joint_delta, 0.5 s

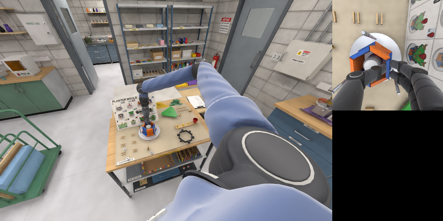R joints 90 50 -113 91 -66 -2 156, 790 -416 975, 2 0 -100, 91 -42 2, 5, tips 0 -13 176, 15 13 178, -15 14 177. Torso joints 919. Base. Camera 122 -65 1743, 57 -50 -65, -66 -75 0

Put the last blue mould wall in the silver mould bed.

R495500501497504498498495t500501500i500499499m500499499
